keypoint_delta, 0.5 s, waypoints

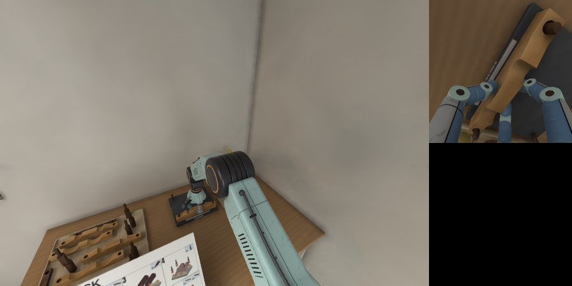R -94 690 591, -3 100 5, -45 -6 89, 31, tips 0 -12 146, 19 21 149, -20 22 148. Base. Camera 743, 0 44 90, 100 0 0

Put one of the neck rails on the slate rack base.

R521500458496499509509502483t500522487i491474492m508477493
